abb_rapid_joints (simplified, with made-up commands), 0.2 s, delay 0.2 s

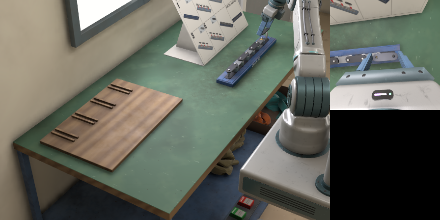R joints 64 60 5 51 13 61 -66, 449 -608 80, 30 0 -95, -2 -100 -1, 74. Torso joints 494. Base. Camera -254 1257 1058, 44 -69 -58, -85 -53 -2
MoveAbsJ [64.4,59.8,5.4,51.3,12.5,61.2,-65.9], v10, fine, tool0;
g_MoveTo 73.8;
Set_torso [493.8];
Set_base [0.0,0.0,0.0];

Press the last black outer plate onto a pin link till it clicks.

MoveAbsJ [65.8,58.3,5.6,54.2,12.7,60.1,-67.3], v60, fine, tool0;
g_MoveTo 63.8;
Set_base [0.1,0.0,0.0];
